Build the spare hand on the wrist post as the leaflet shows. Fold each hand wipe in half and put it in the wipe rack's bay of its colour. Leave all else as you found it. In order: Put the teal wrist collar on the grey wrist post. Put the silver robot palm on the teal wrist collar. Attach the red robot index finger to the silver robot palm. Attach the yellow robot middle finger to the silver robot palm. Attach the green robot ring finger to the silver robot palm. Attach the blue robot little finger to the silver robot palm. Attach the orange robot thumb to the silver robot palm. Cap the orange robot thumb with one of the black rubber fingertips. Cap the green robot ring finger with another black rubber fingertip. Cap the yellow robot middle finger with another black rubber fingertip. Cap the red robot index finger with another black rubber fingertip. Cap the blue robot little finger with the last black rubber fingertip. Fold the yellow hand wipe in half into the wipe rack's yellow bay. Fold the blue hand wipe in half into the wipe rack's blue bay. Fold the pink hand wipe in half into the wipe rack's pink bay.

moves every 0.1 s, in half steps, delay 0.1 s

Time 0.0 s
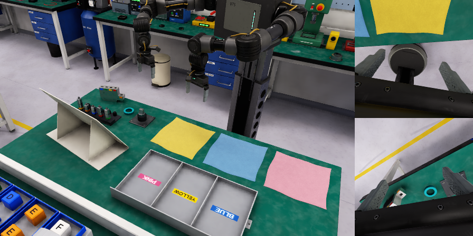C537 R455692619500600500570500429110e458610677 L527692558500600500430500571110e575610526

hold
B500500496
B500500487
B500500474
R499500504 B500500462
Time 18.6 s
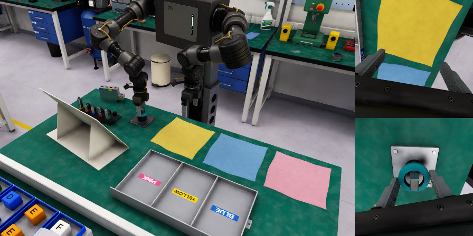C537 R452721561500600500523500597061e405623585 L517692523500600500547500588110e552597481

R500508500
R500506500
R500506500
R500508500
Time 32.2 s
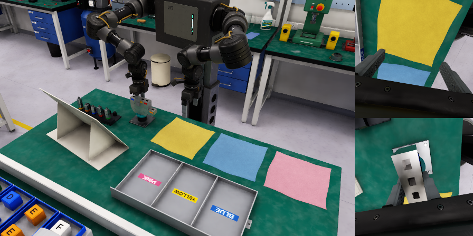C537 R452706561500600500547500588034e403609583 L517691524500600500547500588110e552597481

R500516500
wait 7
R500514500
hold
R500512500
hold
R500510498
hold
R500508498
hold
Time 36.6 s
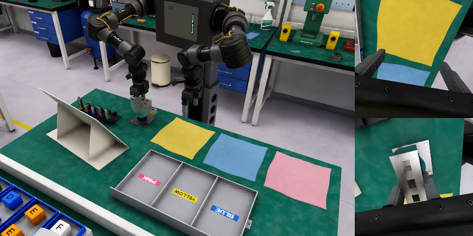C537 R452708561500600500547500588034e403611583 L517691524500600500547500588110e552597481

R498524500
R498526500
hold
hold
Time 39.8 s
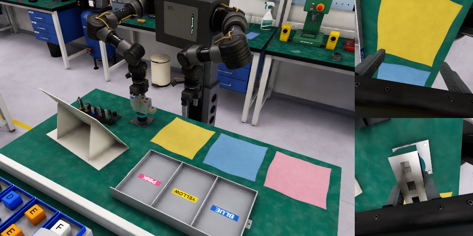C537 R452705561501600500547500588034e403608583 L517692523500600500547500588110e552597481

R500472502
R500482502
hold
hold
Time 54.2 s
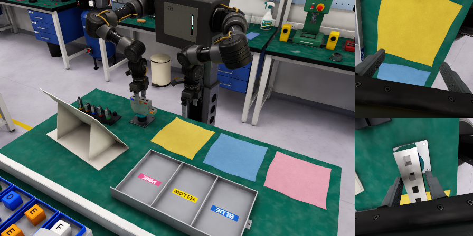C537 R452703561500600501547499588046e403607582 L517691524500600500547500588110e552597481

R500500502500500500460
R500500502500500500460
R500500500500500500460
R500500500500500500466
hold
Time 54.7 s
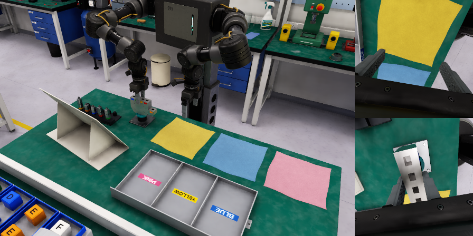C537 R452703561500600501547499588034e403607582 L517691524500600500547500588110e552597481

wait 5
R500498500
R500496500
hold
R500494500
hold
hold
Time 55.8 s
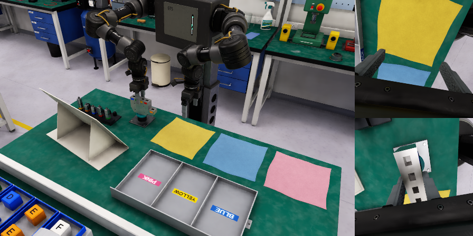C537 R452702561500600501547499588034e403606582 L517691523500600500547500588110e552597481

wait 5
R500502500
R500504500
R500506502
R500504502
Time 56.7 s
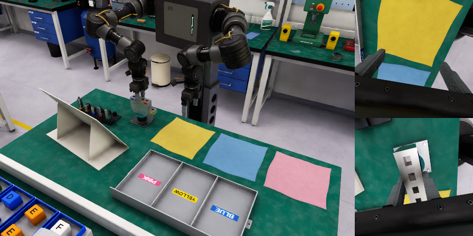C537 R452703561500600500547499588034e403607583 L517691524500600500547500588110e552597481

R500506502
hold
R500502502
R500500502500500500515
R500500500500500500512
hold
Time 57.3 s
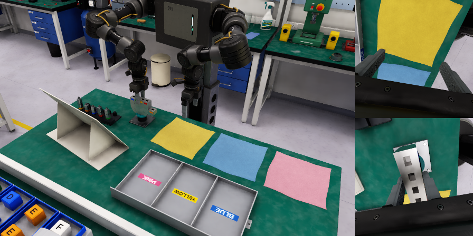C537 R452703561500600500547500588048e403607583 L517692523500600500547500588110e552597481

hold
hold
hold
R500488502
R500476502
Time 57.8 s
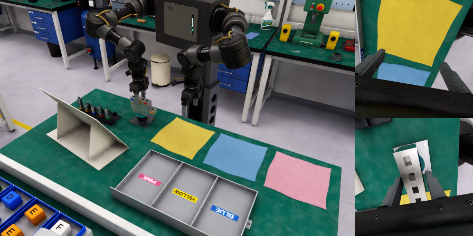C537 R452702561500600500547500588046e403606583 L517692523500600500547500588110e552597481

R496460501
R490450500
R467456500
R443472498
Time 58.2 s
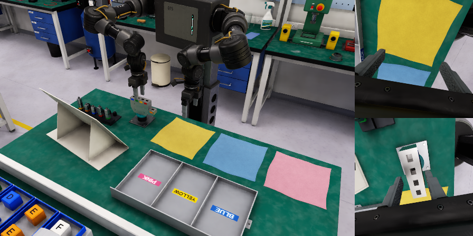C537 R449693561500600500547500588046e400599585 L517692524500600500547500588110e552597481

R427490497e458480541
R423502498500500500503e458488543
R421508498e461498544
R423510496e462500542
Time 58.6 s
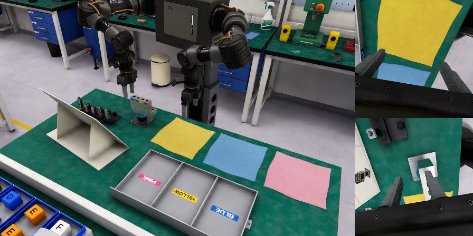C537 R433693560500600500547500588049e391597594 L517692524500600500547500588110e552597481

R423510496500500500496
R423508496500500500495
R425510498
R423510496
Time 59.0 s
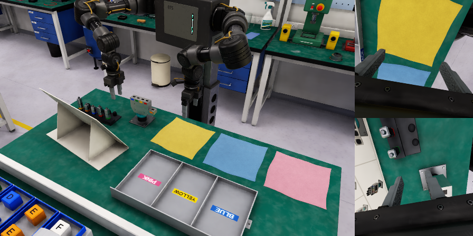C537 R417695559500600501547499588044e385597602 L517692524500600500547500588110e552597481

R425516498
R427520501
R434534504
R444548506
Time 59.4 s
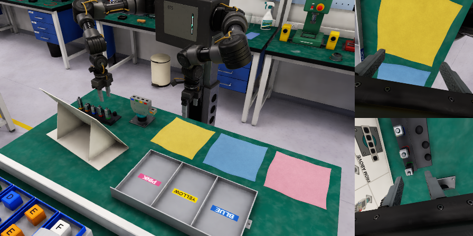C537 R402699559500600501547499588044e381600607 L517691524500600500547500588110e552597481

R460560507e497536508
R471568505498500502503e502538502
R483568503
R494558501500500502496
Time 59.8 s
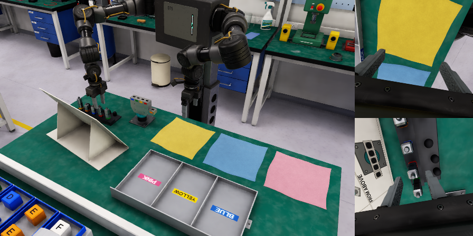C537 R395713560500600500547500588047e381608608 L517691523500600500547500588110e552597481

R502548502500500500500
R502530500
R500516500
hold
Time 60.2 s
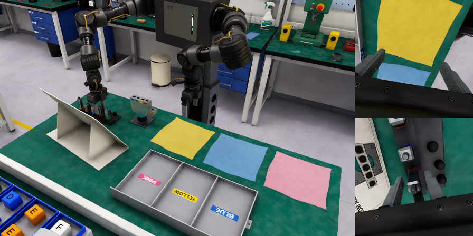C537 R395720560500600500547500588042e383613607 L517692524500600500547500588110e552597481

hold
hold
R500498500500500500460
R500498500500500500460
R500500500500500500462
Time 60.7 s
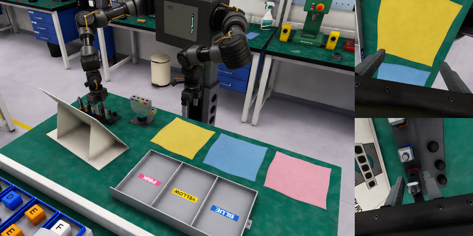C537 R395720560500600500547500588024e383613607 L517692524500600500547500588110e552597481

hold
hold
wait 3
R500490500
R500476500
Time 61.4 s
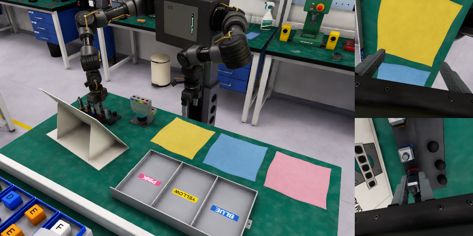C537 R395719560500600500547500588021e383613607 L517692524500600500547500588110e552597481

R500460500
R500448500
R500436500
R500428500e490450508
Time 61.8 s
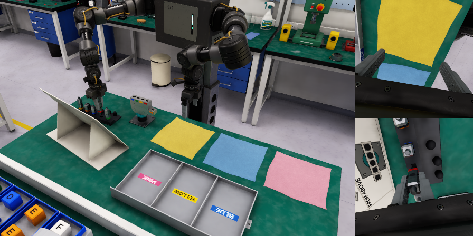C537 R395709560500600500547500588021e381606609 L517692524500600500547500588110e552597481

R500426500e493444507
R502424500
R506422499
R514428501
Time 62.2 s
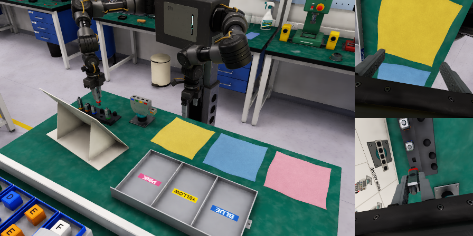C537 R396693560500600500547500588021e379595611 L517691523500600500547500588110e552597481

R529434499
R545446496
R560462495
R570474495
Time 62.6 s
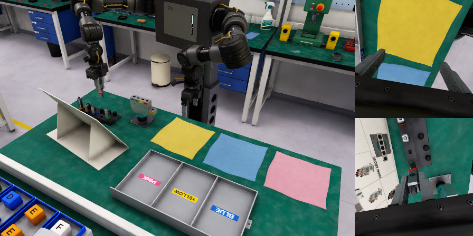C537 R404682560500600500547500588021e381588610 L517691524500600500547500588110e552597481

R574486495e521488465
R574492495e523490464
R576496496
R574496495
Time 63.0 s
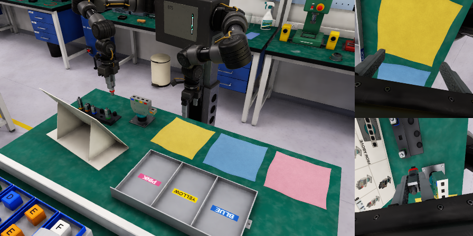C537 R420680559500600500547500588021e385586602 L517692524500600500547500588110e552597481

R574492493e535490455
R574494495e541476453
R576494496e545476453
R574494495e543488455
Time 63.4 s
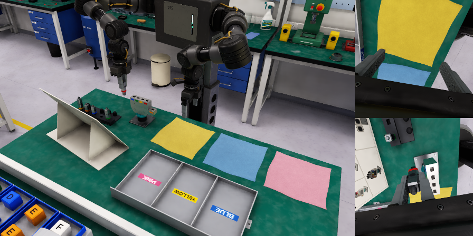C537 R436678558500600500547500588021e394582592 L517692524500600500547500588110e552597481

R574494495e542498457
R572494493e547498456
R574496495
R572498495
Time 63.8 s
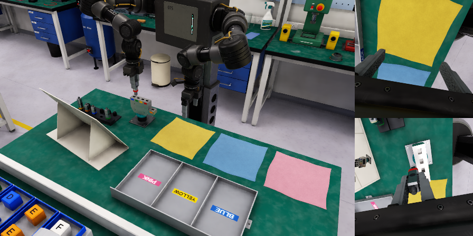C537 R451677556500600500547500588021e404582583 L517691524500600500547500588110e552597481

R560512497
R543526496
R523532498
R506526499
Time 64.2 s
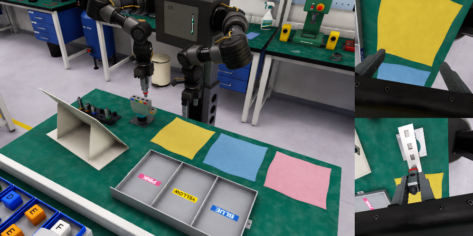C537 R461682556500600500547500588021e411586577 L517692523500600500547500588110e552597481

R500514500
hold
hold
hold
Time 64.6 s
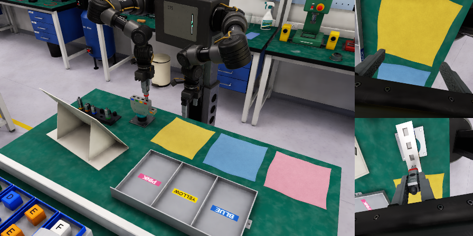C537 R461684556500600500547500588021e411588577 L517691524500600500547500588110e552597481

R502502500
R502504502
R502506502
R502506502
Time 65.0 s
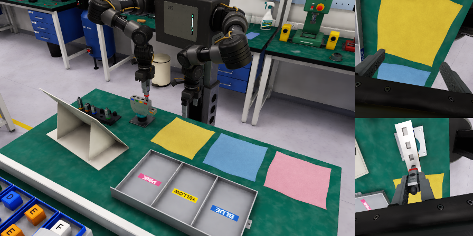C537 R461684556500600500547500588021e411589577 L517692523500600500547500588110e552597481

R502508500
R500508500
R500510500
R500510502
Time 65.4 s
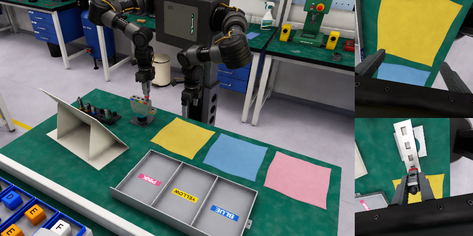C537 R462686556500600500547500588021e411590576 L517692523500600500547500588110e552597481

R500508502
R500508502
R500510500
R500510500
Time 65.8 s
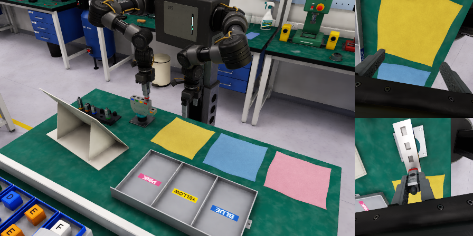C537 R462688556500600500547500588021e411592576 L517692524500600500547500588110e552597481

R500508500
R500508500
R500508502
R500508502
